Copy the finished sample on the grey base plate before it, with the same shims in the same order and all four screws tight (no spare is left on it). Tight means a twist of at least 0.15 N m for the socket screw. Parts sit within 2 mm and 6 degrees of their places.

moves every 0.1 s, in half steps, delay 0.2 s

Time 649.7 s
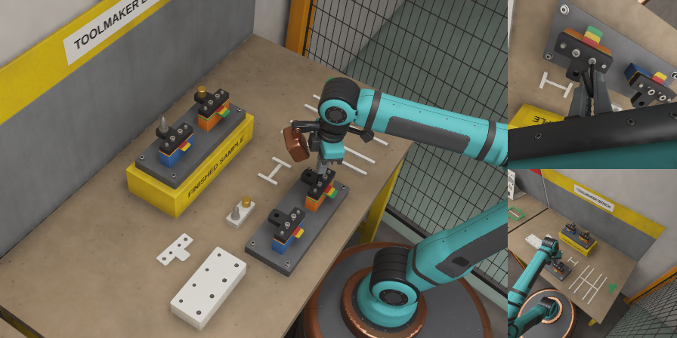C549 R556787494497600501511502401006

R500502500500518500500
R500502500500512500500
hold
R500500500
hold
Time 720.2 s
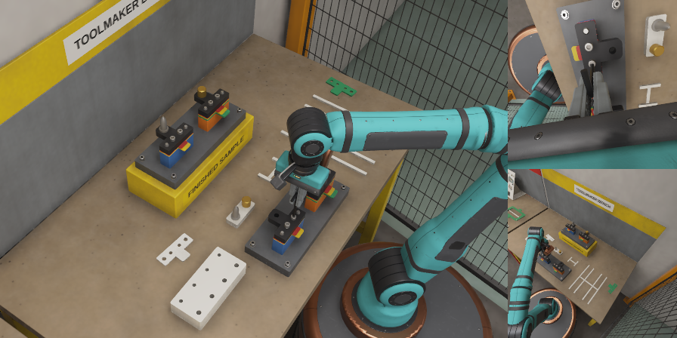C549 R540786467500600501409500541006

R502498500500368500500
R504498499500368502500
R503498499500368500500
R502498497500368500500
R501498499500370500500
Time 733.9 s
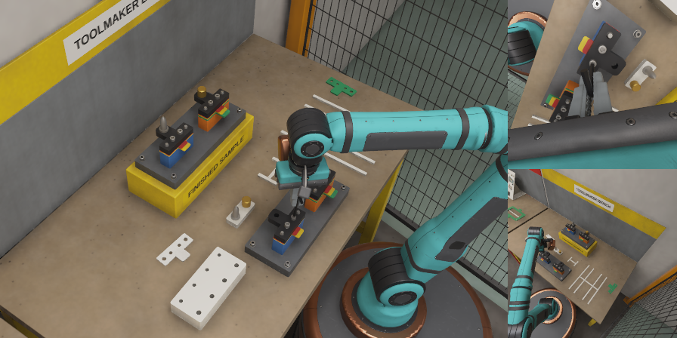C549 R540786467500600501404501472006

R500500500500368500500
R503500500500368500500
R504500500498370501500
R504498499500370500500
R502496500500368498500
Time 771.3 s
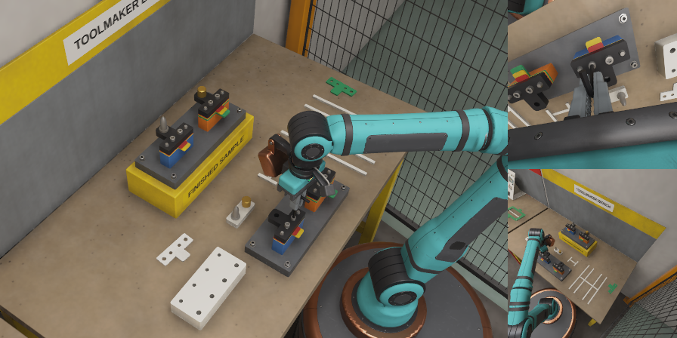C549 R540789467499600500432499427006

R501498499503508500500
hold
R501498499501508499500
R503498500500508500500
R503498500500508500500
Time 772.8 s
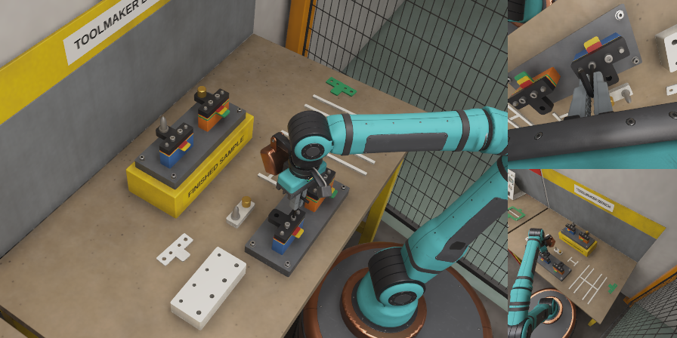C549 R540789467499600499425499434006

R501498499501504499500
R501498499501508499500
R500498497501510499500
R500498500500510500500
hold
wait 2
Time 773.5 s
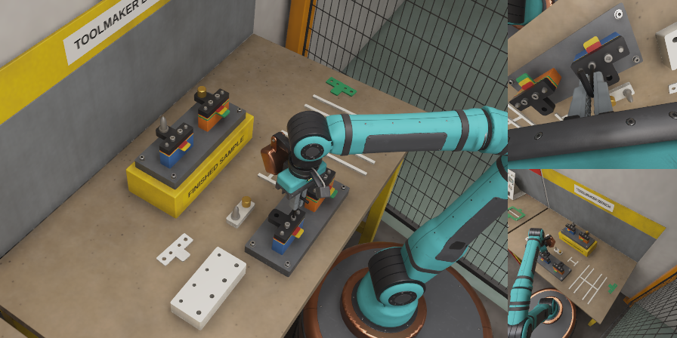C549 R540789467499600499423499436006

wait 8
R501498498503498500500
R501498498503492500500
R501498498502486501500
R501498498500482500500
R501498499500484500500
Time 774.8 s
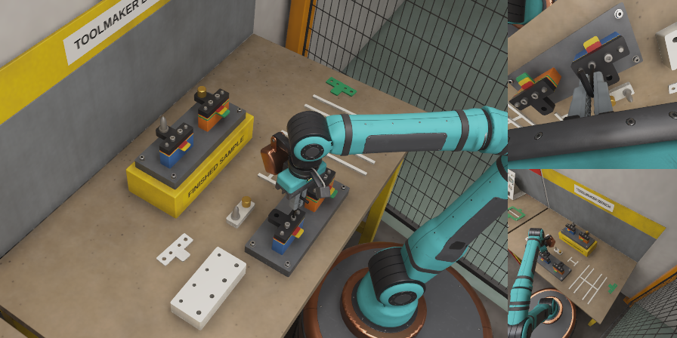C549 R540789467499600500424499435006

R501498499500490500500
hold
R501494499
R501492499
R501490499
R501488499
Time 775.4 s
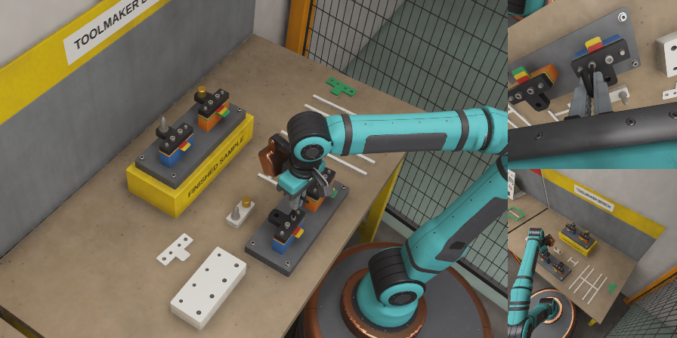C549 R540789467499600500430500428006

R501488499
R501488499
R501488499
hold
R501496499
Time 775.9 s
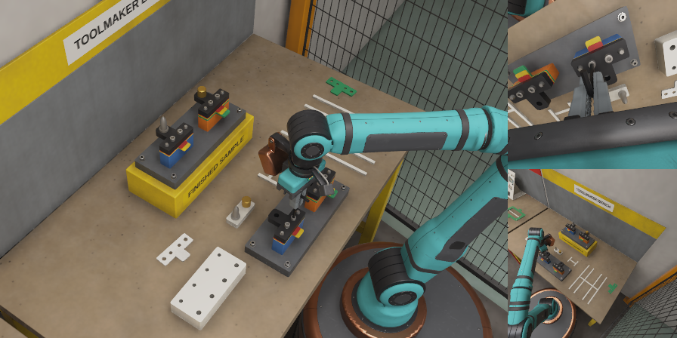C549 R540787467499600500430500428006

hold
hold
R504494499500494500500
R504490499500486500500
R503486500500474500500
R500486497500464500500
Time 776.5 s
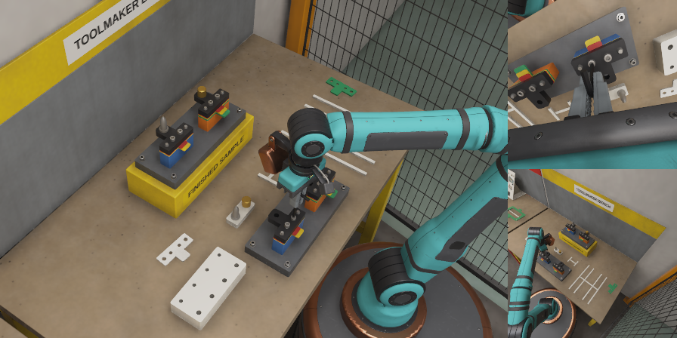C549 R540786466499600500431499428006

R495490491500458500500
R491496482500456500500
R489498476500454500500
R489498476498454501500
R489498476498456501500
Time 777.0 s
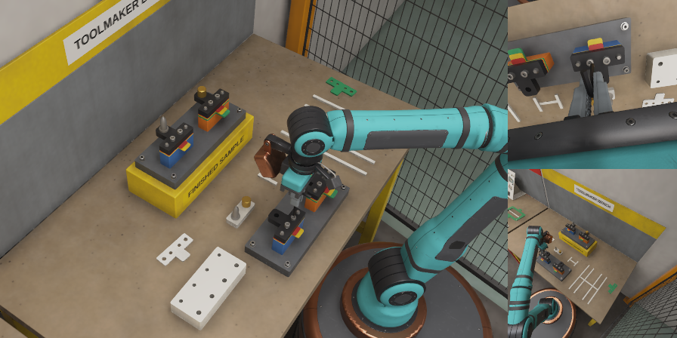C549 R539784465499600500452500412006

R489498481498452501500
R492500486500428500500
R496500493500402500500
R502500496500382502500
R502498498500376502500
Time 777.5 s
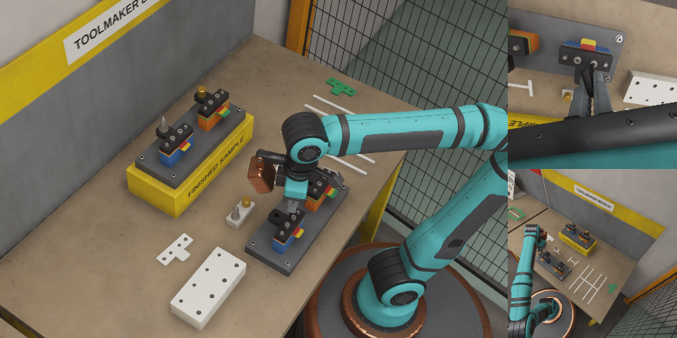C549 R536784461499600499490499401006

R502498499500374502500
R501498498500376500500
R503498500500376500500
R503496500500374500500
R503496501500374500500
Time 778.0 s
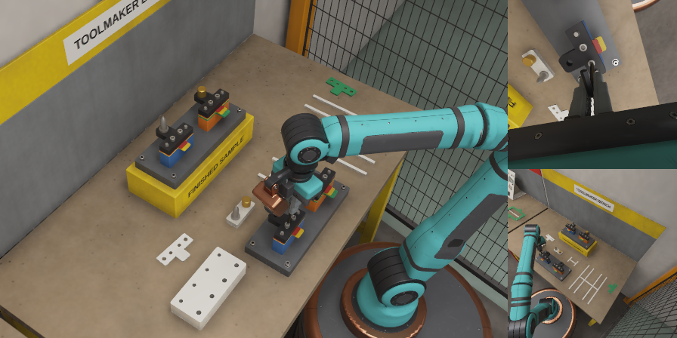C549 R536784460499600499574500433006

R502496499500374500500
R500498500500374500500
R500500498502382500500
R502502500503418503500
R502504501507458503500
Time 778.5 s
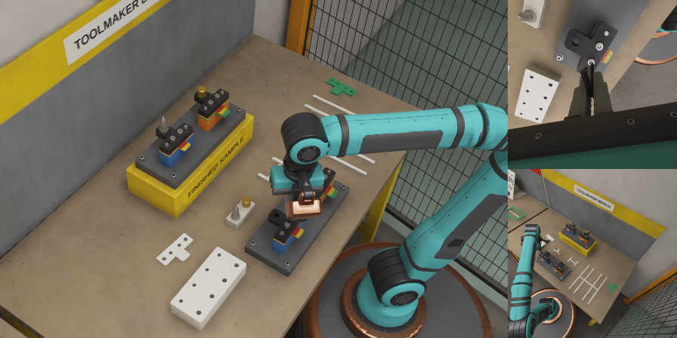C549 R536784460500600499597500523006

hold
R501500498503498502500
hold
hold
hold
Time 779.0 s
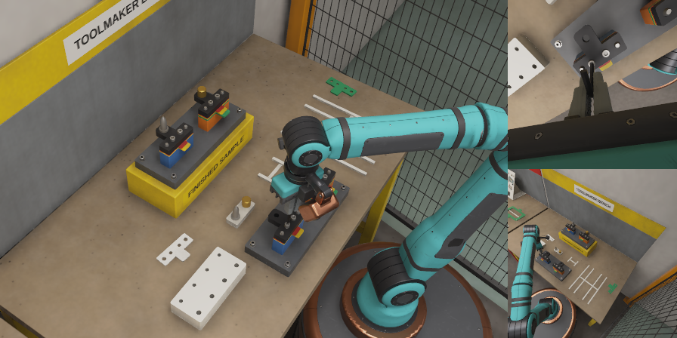C549 R536785460499600502582500557006

hold
R502498501
hold
R503498499
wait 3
R503500499500498500500
R500502500
R500504500
R498504499
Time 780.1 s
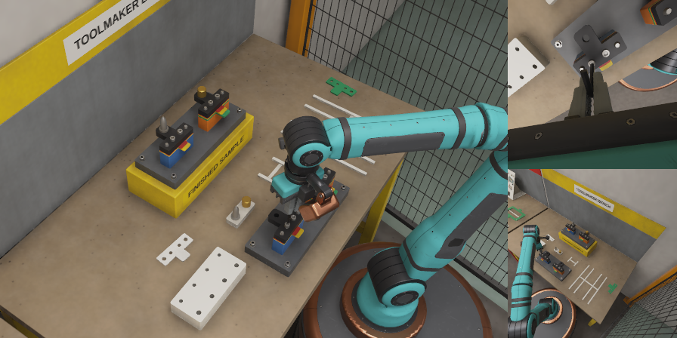C549 R536785460499600502583500556006

R500504500
hold
R502500501
R503500499
hold
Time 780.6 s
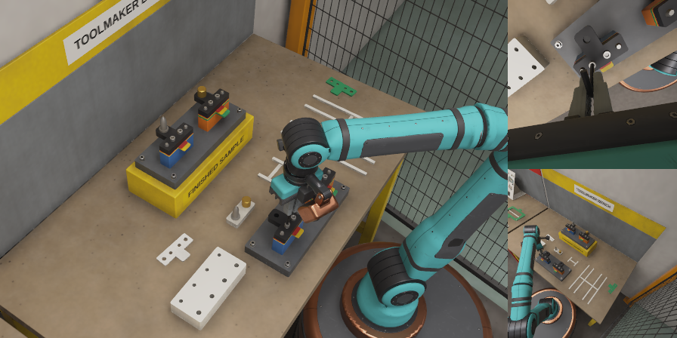C549 R536786460499600502582500557006

R503502499
R502502501
R501498498
R502498501
hold
hold
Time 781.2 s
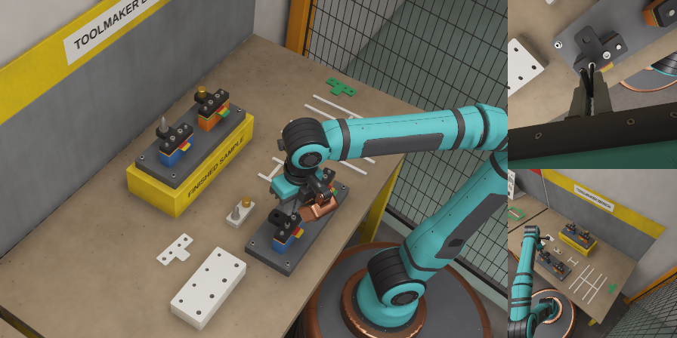C549 R536786460499600502582500557006

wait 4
R501500498
hold
R501502498
hold
hold
R499500497
hold
hold
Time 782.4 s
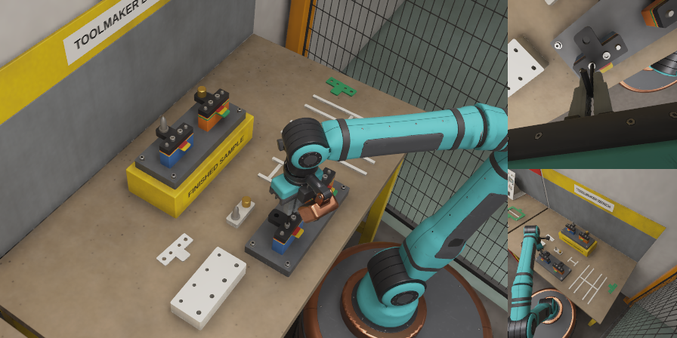C549 R536786461499600502582500557006

R502500497
hold
R502502497
R504502498
R504500498
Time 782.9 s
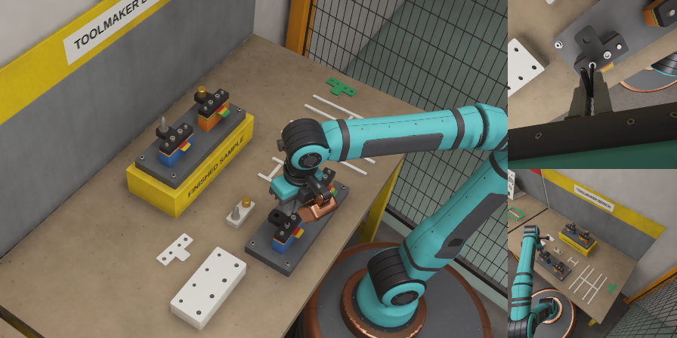C549 R536786460499600502582500557006

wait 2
R501500498
hold
R501500498
hold
R501500498
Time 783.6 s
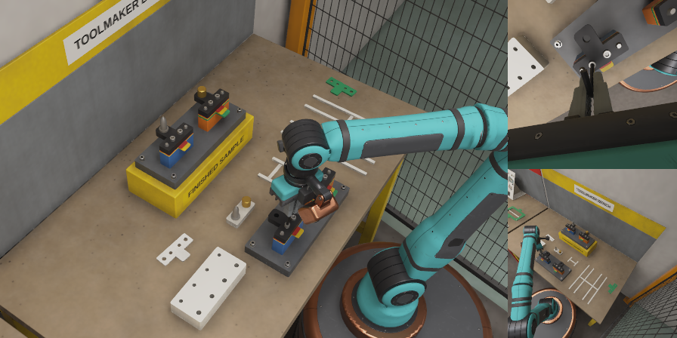C549 R536787460499600502582500557006

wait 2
R503500499
hold
R503502499
R501502498498500499500
R501502498
R501502498
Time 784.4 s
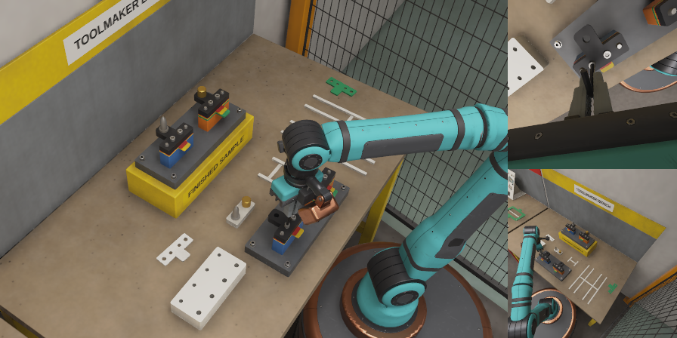C549 R536787460498600502582500557006

R501504498498500499500
R500502500497500498500
hold
hold
hold
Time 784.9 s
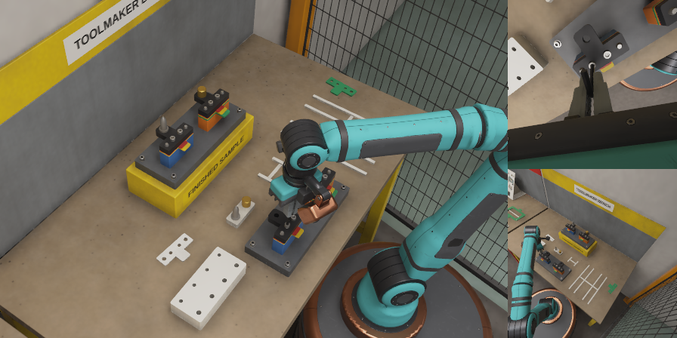C549 R536787460500600500582500557006

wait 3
R501502498500510500500
R501500498500538500500
R503500499499566502500
R503500499499582502500
R503500499499588502500
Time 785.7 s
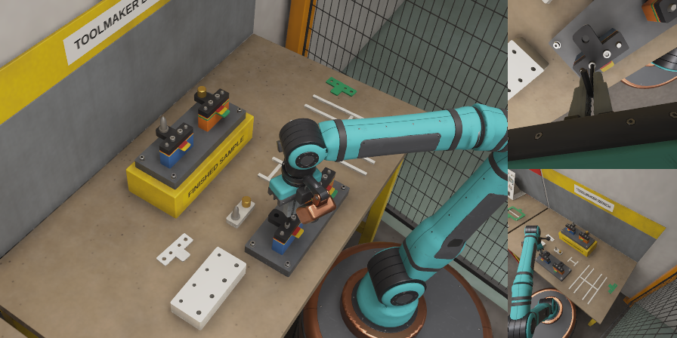C549 R536787460501600500586499551006

R502500499500590500500
R502500498500590500500
R502500498500590500500
R502500500500590500500
R502500499500590500500
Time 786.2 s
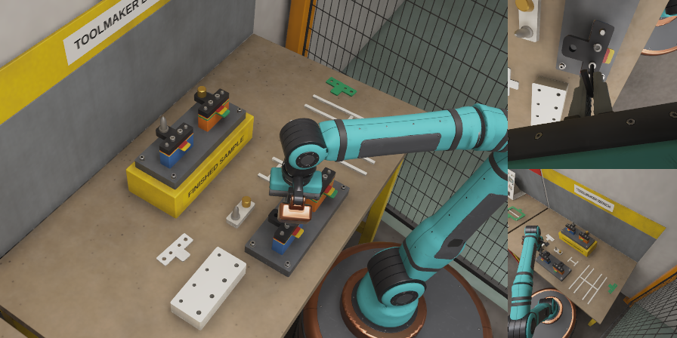C549 R536788460500600500599500487006

R502500499500590500500
R503500498501590502500
R503500497501590502500
R503500500499590501500
R502500501498590499500
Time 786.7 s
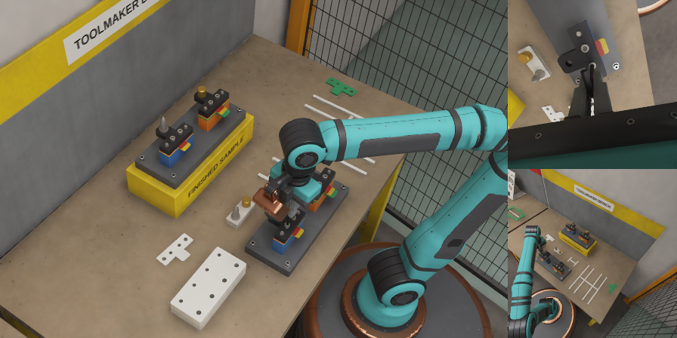C549 R536788460500600500568500427006

R503500499500590500500
R503500499500590500500
R502500498500588500500
R502498498500588500500
R504500498500588500500
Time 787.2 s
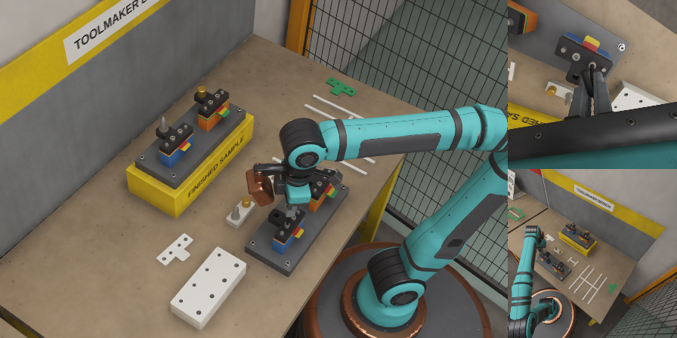C549 R536788460499600500505500400006

R504500499500590500500
R504500499500590500500
R502500499499590498500
R503500498500590500500
R503500497500588500500
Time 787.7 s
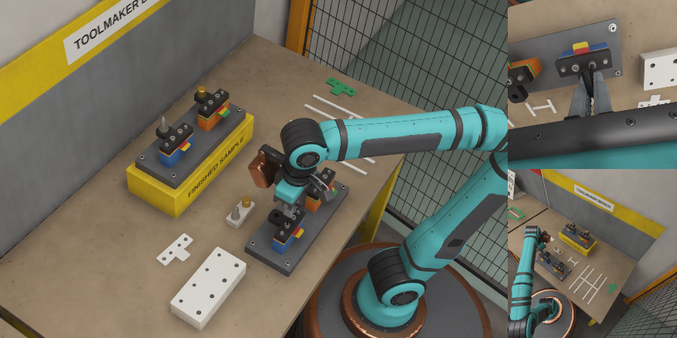C549 R536788460498600500441499420006

R502500497500588500500
R501500498498588499500
R503500499498590499500
R502500499498590500500
R502500498500590500500
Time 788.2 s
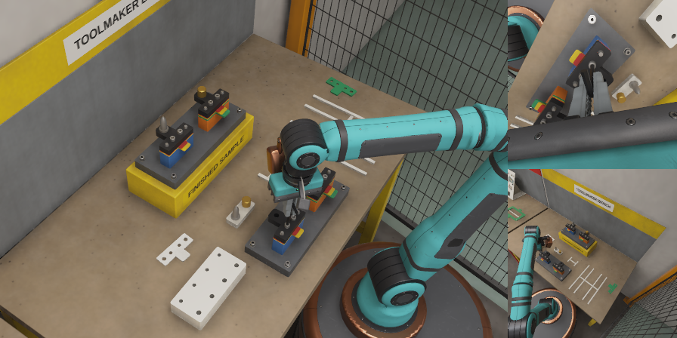C549 R536788460499600501403499476006

R502500498500590500500
R502500498500588500500
R502500499498588501500
R502500499498588501500
R502500499497590499500
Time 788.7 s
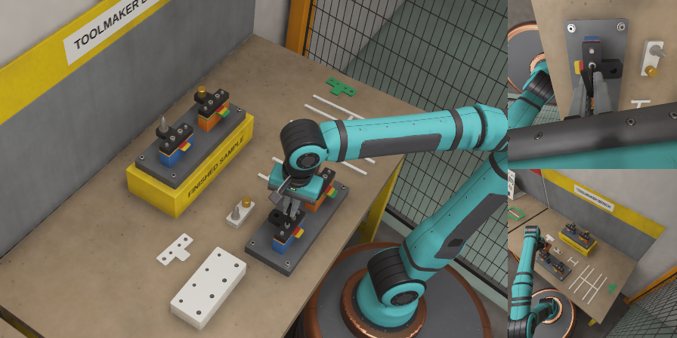C549 R536788460499600502410499543006

R502500499499590498500
R501500498498572499500
R501500498500544500500
hold
hold
